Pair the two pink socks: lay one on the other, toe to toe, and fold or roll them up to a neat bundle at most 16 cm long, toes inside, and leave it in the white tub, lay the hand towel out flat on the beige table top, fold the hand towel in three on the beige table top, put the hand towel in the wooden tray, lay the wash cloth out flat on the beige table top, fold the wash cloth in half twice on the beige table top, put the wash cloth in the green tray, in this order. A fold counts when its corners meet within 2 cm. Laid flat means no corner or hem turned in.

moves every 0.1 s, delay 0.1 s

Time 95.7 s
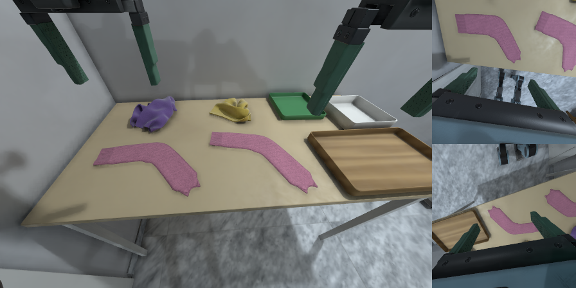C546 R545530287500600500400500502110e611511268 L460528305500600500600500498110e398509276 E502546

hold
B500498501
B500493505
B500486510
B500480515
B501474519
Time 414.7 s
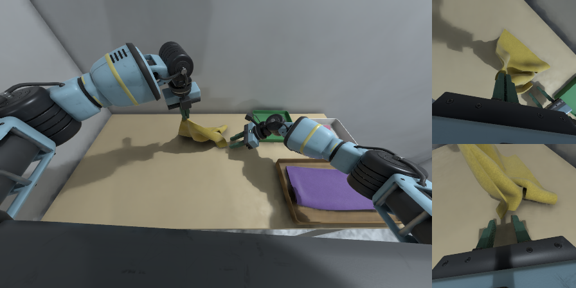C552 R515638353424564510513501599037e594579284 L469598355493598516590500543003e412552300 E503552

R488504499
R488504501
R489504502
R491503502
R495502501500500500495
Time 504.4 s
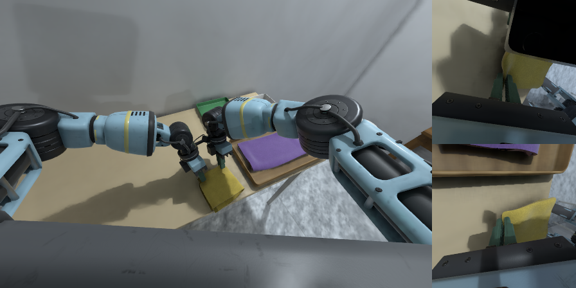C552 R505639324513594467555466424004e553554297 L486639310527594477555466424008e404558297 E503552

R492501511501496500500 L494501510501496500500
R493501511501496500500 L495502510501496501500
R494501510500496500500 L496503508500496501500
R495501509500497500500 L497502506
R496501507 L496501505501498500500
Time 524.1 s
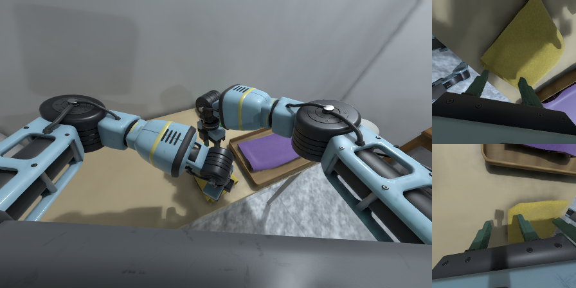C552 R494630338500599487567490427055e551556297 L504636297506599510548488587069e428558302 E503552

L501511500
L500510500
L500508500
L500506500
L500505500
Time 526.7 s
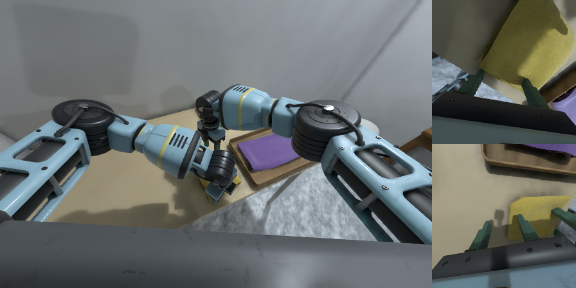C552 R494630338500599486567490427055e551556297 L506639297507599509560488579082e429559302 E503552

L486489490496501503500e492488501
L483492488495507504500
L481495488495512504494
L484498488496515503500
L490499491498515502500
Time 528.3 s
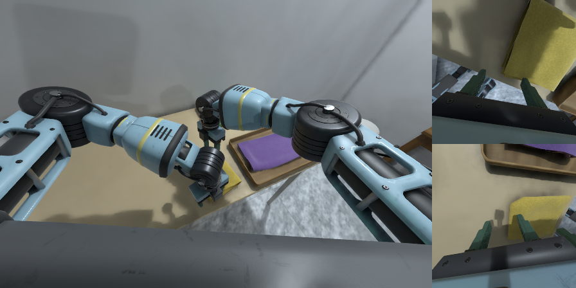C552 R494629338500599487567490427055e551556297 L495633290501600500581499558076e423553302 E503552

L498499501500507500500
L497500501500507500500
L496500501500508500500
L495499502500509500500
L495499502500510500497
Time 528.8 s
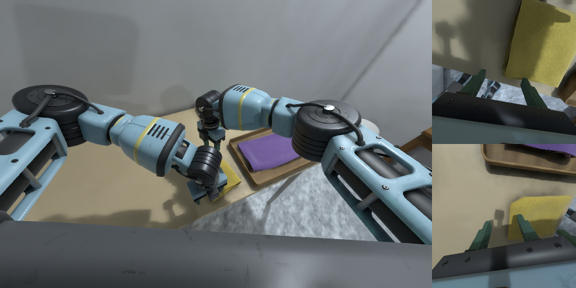C552 R494629338500599487567490427055e551556297 L493633290501600500588499547076e421552302 E503552

L495500502500511500500
L495500502500512500500
L495500503500513501500
L496499503500514501500
L496499502500515500500
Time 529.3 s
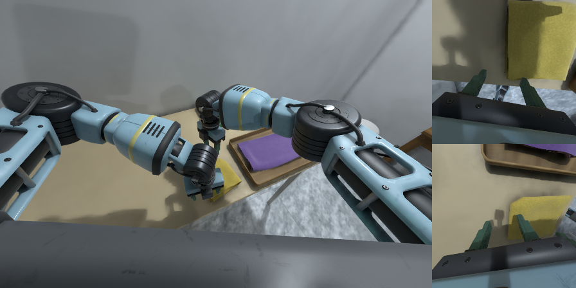C552 R494629338500599487567490427055e551556297 L490633292500600500597500526073e419551302 E503552

L496499502500515500500
L496500503500516500500e498493499
Re499503499 L495500503500516500497
L495500503500516500507
L495502503500517500500
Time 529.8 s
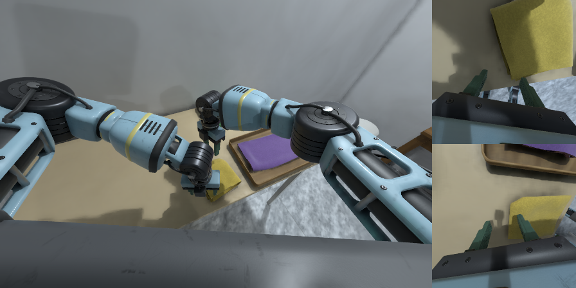C552 R494630338500599486567490427055e551557297 L488633293500600500600500493070e417548302 E503552

L496501504500517501500
L496502504500517501500
L496502504500518500500
L496502504501518500500
L496502504501517501500
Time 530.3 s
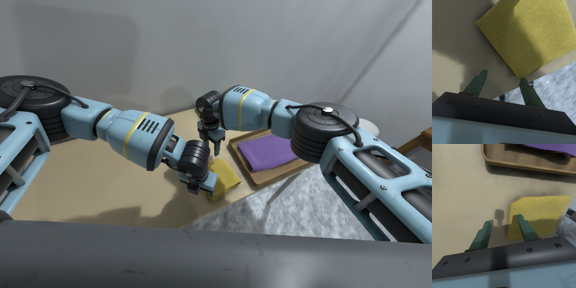C552 R494630338500599487567490427055e551557297 L485634296500600501592500460070e416547301 E503552

L496503503501517501500
L496503503500516501500
L497502503500515501500
L498502504501515501500
L498503504501514501500e502495501
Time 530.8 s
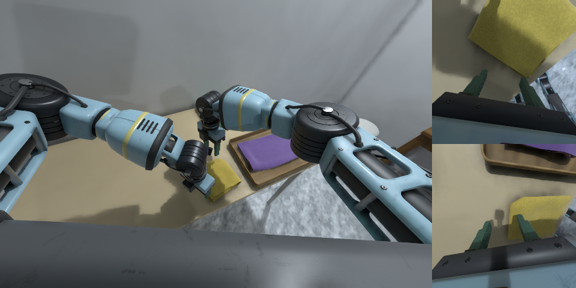C552 R494630338500599487567490427055e551557297 L484635297498600502577502436070e416547301 E503552

L498503503500513501500
L498502502500511500500
L498501502501510500500
L498501502501509500500
L498500502500507501500
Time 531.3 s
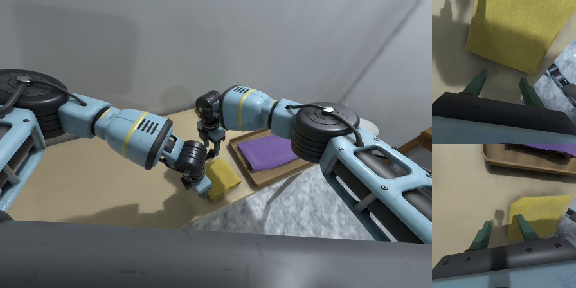C552 R494630338500599487567490427055e551557297 L483637299498600503559504420070e416545301 E503552

L498500502500505501500
L500501501500503500500
L500502500500502500500
L500501500
hold
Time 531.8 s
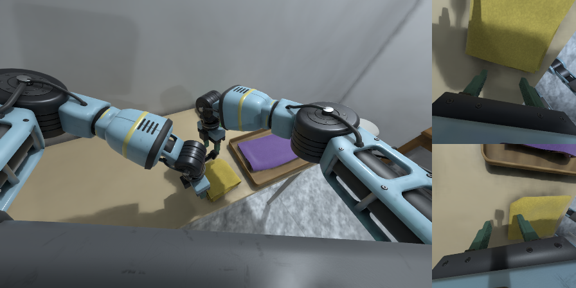C552 R494630338500599487567490427055e551557297 L482637299497600504554504416070e416545301 E503552

hold
L502503500502504501500
L504507501504507502500
L504509500505508502500
L503509500504507502500
L502508500503504502500
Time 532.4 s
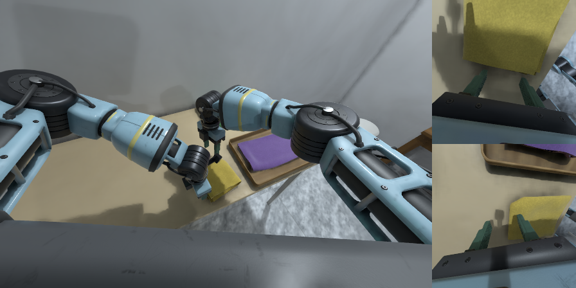C552 R494630338500599486567490427055e551557297 L483639299496600509547510412070e419546302 E503552

L502506500502502501500
hold
hold
hold
L501499500
hold
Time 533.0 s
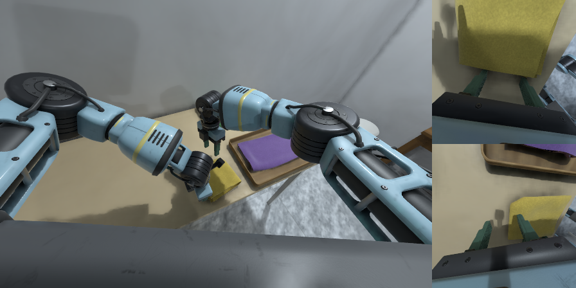C552 R494630338500599487567490427055e551557297 L484642299495599512543513411070e422547303 E503552

L502499501
L503500502
L504500503
L503500502
L503500502
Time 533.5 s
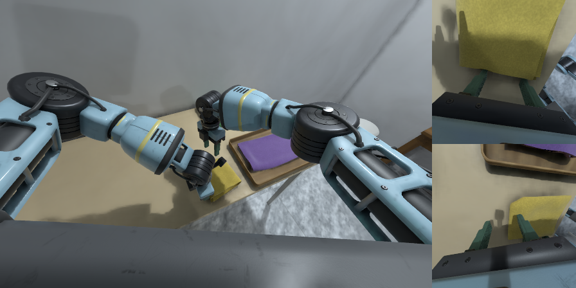C552 R494630338500599487567490427055e551557297 L486642300494599512543513411070e423547303 E503552

L503500501
hold
hold
hold
L500502501500501500500
L500503501499502500500
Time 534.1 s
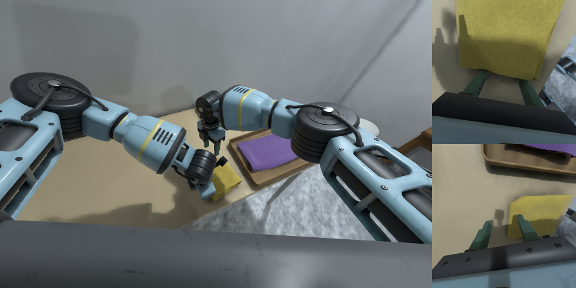C552 R494630338500599487567490427055e551557297 L487642301495599512543513411070e424547303 E503552

L500503501498502499500
L500503501497502498500
L500504500496501498500
L500504500496500499500
L500504500497500499500
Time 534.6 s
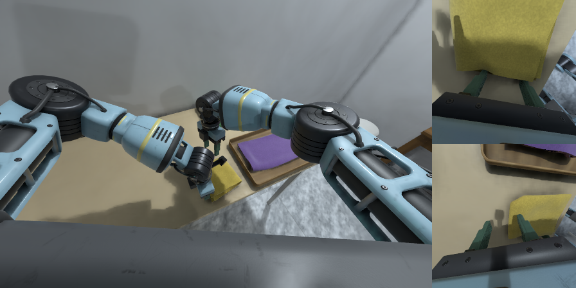C552 R494630338500599487567490427055e551557297 L487643301497600506541506409070e422549303 E503552

L500503500498500499500
L500503499
hold
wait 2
L501503500500500501504
L500503501
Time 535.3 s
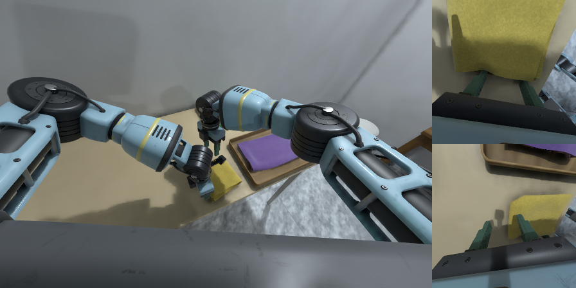C552 R494630338500599487567490427055e551557297 L487643301499600504541504409070e421549302 E503552

L499503502500500500505
L498503502500499500500
L498503502500499500504
L498503503
L498503503500499501504
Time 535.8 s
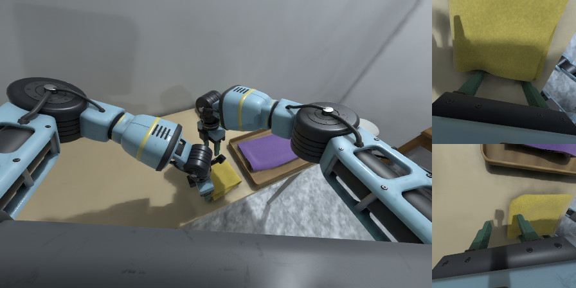C552 R494630338500599487567490427055e551557297 L487643302499600504541504409082e421549302 E503552

L498502503
L498502502
L498503502
hold
hold
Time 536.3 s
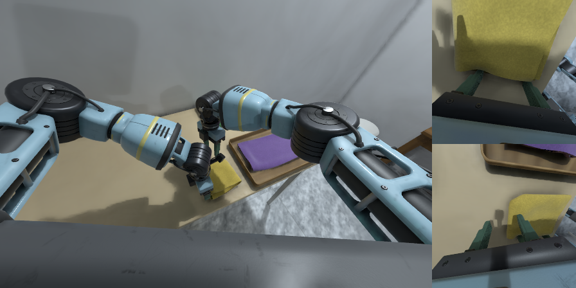C552 R494630338500599487567490427055e551557297 L486643303499600503542504409085e420549302 E503552

L499500500
L498498499501498501500
L496495496501497501500
L495493494501497501500
L495490492501496500500
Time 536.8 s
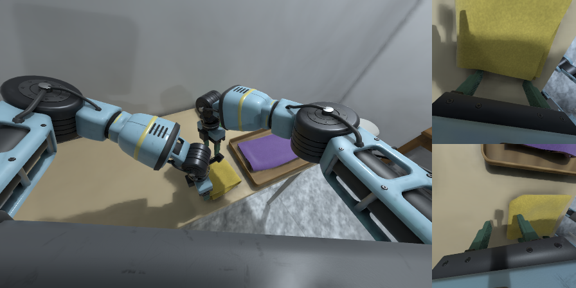C552 R494630338500599486567490427055e551557297 L485642301498600504544505411086e420548302 E503552

L497487489499496499500
L502487484e501490500
L508489481498499500500
L512491481499498500500
L513493482499498499500
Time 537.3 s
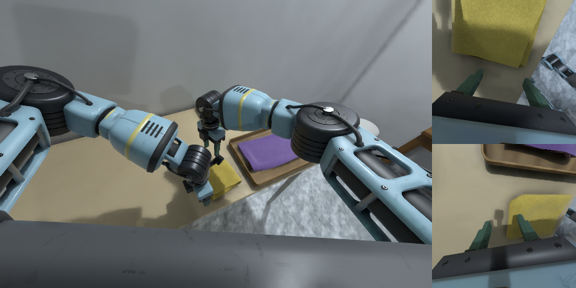C552 R494630338500599486567490427055e551557297 L486635294498600503549503413086e419544302 E503552

L511496486
L508498491499500500500
L505499495
hold
hold
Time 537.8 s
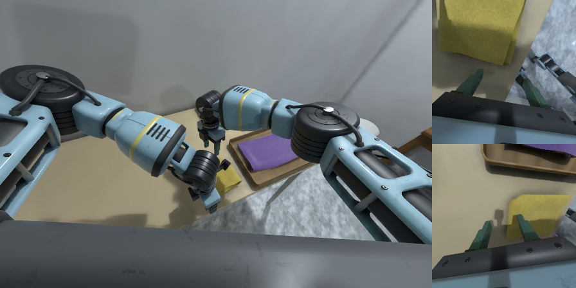C552 R494630338500599487567490427055e551557297 L491634288499600502550502413086e424544303 E503552

hold
L500502505500504500497
L500503511500507500492
L495505515501506500500
L489507518502504501494
L488509517503502502500
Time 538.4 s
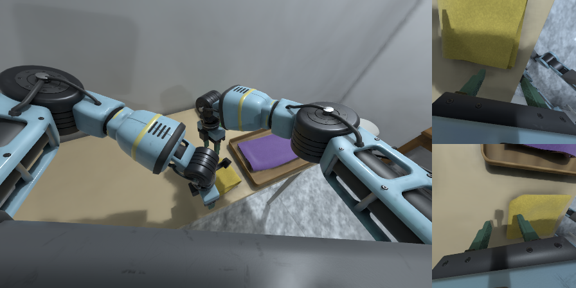C552 R494630338500599487567490427055e551557297 L490635292499600502543503410078e423544303 E503552

L491510513505502502500
L495511509505502502500
L499510506504502501500
L501507504503501501500
L501505501503501501500
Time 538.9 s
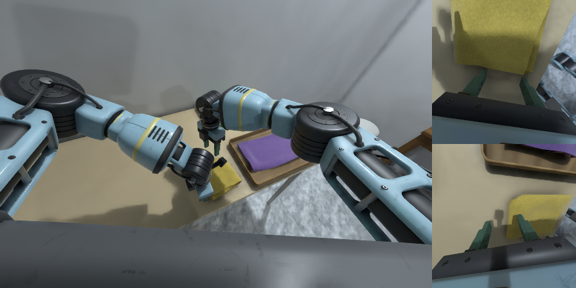C552 R494630338500599487567490427055e551557297 L486640299496599510539510409072e422546303 E503552

L502503501
hold
L502500502
L502500502
L503500502500501500500
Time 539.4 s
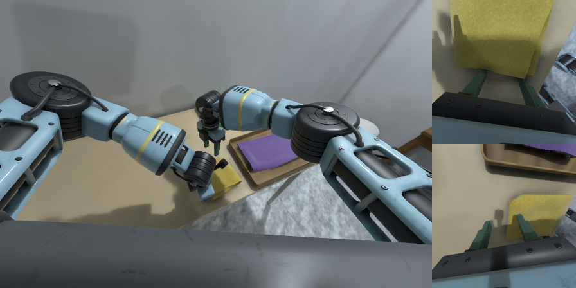C552 R494630338500599487567490427055e551557297 L487642300495599512538513409072e424547303 E503552

L503500502
L503500502500502500500
L503500502
L503501501500502500500
L502502500499502500500
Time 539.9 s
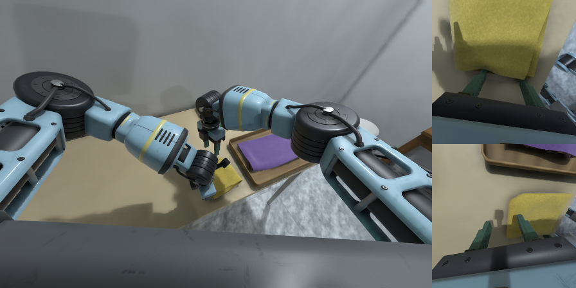C552 R494630338500599487567490427055e551557297 L488642301495599512536513408072e426547303 E503552

L501503500498501499500
L500504500497501499500
L499504500496501499500
L499504500496500498500
L500504500496500499500
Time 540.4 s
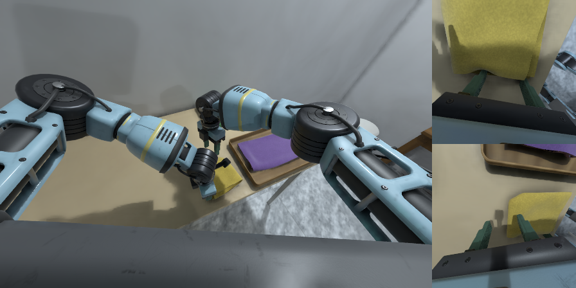C552 R494630338500599487567490427055e551557297 L489643301497600508534508406072e425548303 E503552

hold
L500503500499500500500
hold
hold
L499501500498500499500
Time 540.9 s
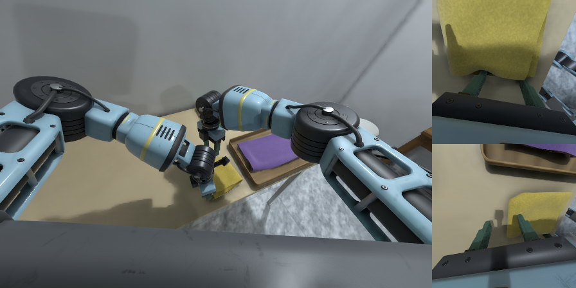C552 R494630338500599487567490427055e551557297 L489643301499600504534504406072e424549303 E503552

L499500500495499498500
L500500500495498499500
L501500500497496500500
L501501501499495500500
L501502501500495500500
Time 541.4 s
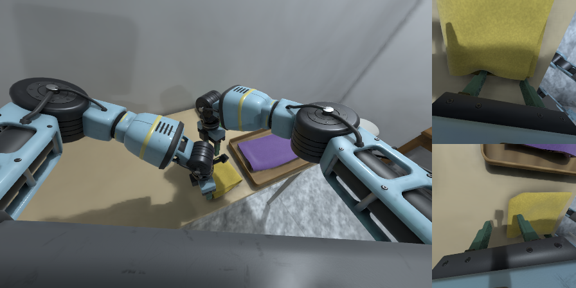C552 R494630338500599487567490427055e551557297 L489643301500600499538499408072e422549302 E503552

L500503500502497501500
L500503500503499502500
L500503500503500502500
L500503500503500501500
hold
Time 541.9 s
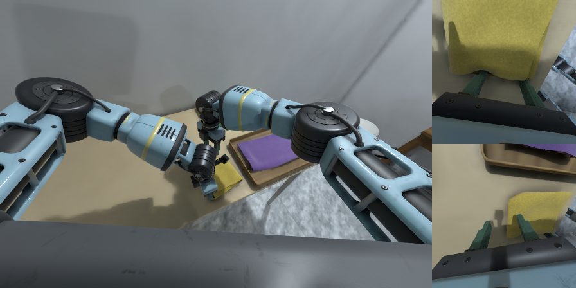C552 R494630338500599487567490427055e551557297 L490643301498600504541504409072e424549303 E503552

hold
hold
L499503501500499500500
L499503502499498500505
L498502502
L497502502500498501504
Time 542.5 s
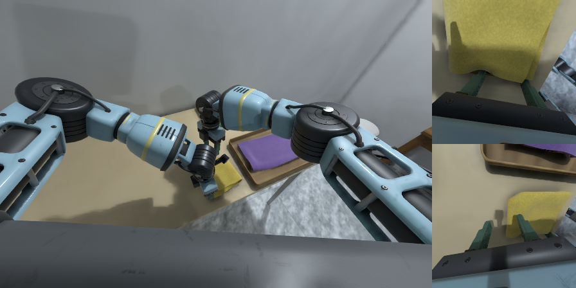C552 R494630338500599487567490427055e551557297 L489643302499600504543504410076e424549303 E503552

L497503502500498501500
L498503502500498500500
hold
L498502501
L497500500
